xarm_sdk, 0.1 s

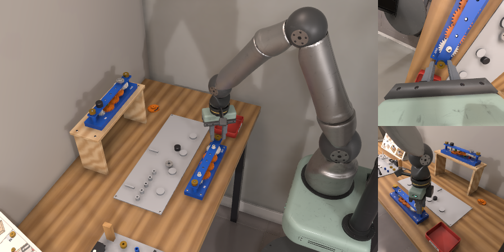R 431 -45 66, 0 0 -100, 84 54 0, 31. Camera 122 903 1025, 30 -67 -67, -92 -39 -2
arm.set_servo_cartesian([431.2, -45.1, 66.5, -179.9, 0.0, 122.4])
arm.set_gripper_position(243)

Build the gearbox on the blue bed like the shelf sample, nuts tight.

arm.set_servo_cartesian([431.1, -45.5, 66.5, -179.9, 0.0, 124.0])
